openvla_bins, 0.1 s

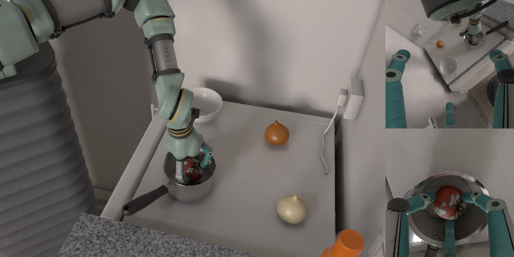R -7 101 987, 14 65 75, 65 51 -56, 54, tips 0 -36 146, 29 17 146, -31 19 147. L -196 -353 959, 66 73 16, -50 59 -64, 142, tips 0 82 147, 71 -41 147, -71 -41 147. Camera 739, -1 -74 -68

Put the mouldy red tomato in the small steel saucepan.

128 128 128 128 128 128 71 128 128 128 128 128 128 128 128 128 128 128 128 128 128 128 255 128 128 128 128 128 128 128 128 128
